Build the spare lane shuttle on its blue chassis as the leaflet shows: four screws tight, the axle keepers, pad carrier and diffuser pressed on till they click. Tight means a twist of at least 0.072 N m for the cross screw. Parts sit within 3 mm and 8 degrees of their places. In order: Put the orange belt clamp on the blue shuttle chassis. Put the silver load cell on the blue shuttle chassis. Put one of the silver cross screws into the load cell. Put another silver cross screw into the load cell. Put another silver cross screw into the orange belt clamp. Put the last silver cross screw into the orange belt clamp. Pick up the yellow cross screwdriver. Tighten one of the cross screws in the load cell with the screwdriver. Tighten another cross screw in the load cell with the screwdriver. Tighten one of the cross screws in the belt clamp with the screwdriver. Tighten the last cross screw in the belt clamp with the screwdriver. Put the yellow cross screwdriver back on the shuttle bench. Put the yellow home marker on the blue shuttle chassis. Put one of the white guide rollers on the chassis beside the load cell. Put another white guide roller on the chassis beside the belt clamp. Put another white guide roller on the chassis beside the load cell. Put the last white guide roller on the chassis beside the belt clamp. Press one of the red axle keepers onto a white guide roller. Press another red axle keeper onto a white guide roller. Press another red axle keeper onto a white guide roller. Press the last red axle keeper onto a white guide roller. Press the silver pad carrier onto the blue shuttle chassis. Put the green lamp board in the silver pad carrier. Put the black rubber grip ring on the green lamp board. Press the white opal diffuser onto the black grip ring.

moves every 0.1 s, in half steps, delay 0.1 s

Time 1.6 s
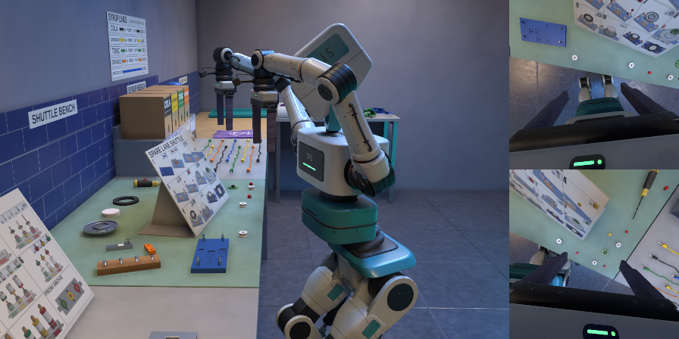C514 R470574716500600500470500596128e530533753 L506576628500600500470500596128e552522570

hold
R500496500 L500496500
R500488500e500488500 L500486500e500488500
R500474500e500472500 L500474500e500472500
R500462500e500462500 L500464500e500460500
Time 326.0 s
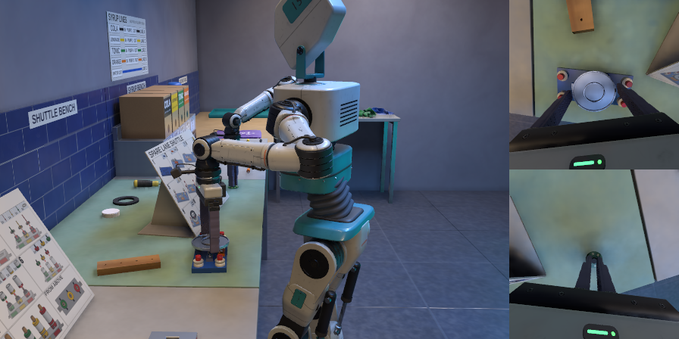C514 R476637735500600500554500584012e535541772 L467630564500600500471500596111e533562527

R511432483e513458500 L502472501e499504502
R522436461e510462497 L500468500500496500500e497500500
R535456441e500470493 L500468500500492500500e493492500
R541474426e493476490 L500476500500492500500e494488498
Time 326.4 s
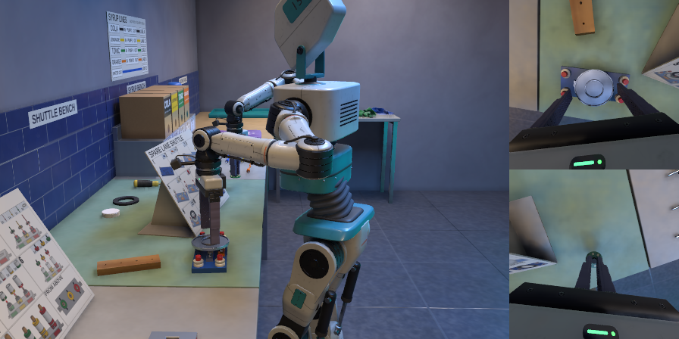C514 R480624729500600500554500584012e537534772 L467623564500600500469500595111e533562527

R545484421e487478485 L500490500
R545488424
R544490426
R538492434
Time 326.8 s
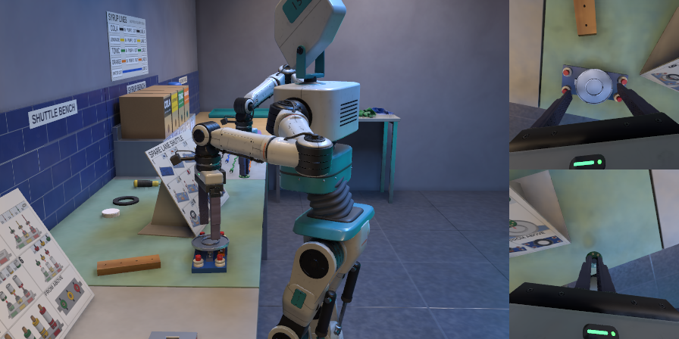C514 R489620713500600501554499584012e534529768 L467621564500600500466500594111e532560527

R530494447
R520496465
R509498484
R502500497
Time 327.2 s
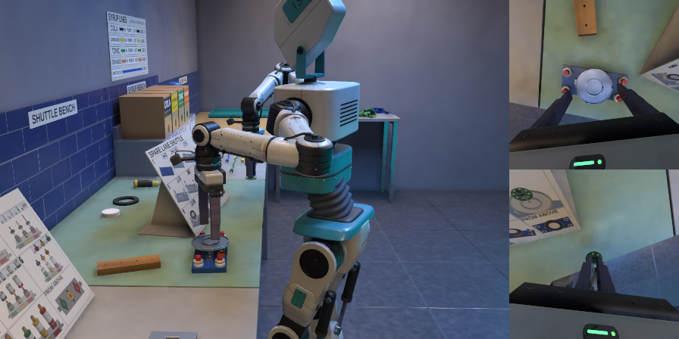C514 R495619703500600501553499584012e530527764 L467621564500600500466500594111e532560527

hold
hold
B500500502
B500500508
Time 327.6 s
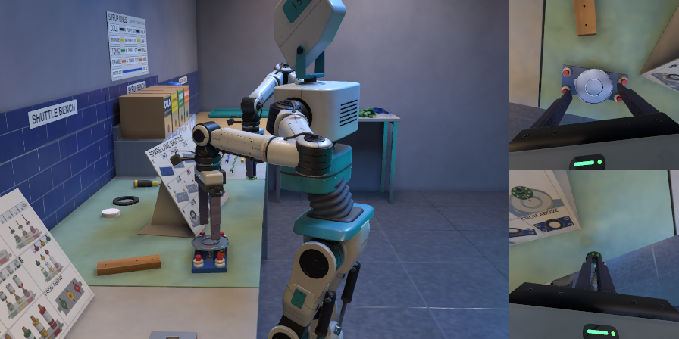C514 R495619703500600500553500585012e530527764 L467621564500600500466500594111e532561527

B500500516
B500500524
L501500498 B500500532
B500500540
